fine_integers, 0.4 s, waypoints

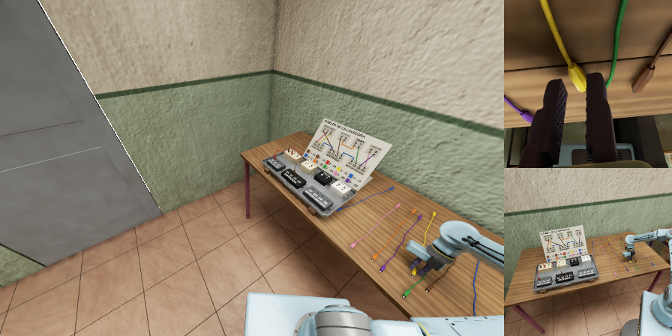R 302 -439 23, -24 24 -94, -71 -71 0, 17. Base. Camera 25 190 741, 76 5 -65, 6 -100 0
30150,-43946,2312,-27428,11342,4859,1744,0,0,0

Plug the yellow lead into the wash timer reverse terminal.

30069,-43885,1496,-27422,11336,4854,1744,-5,-2,4
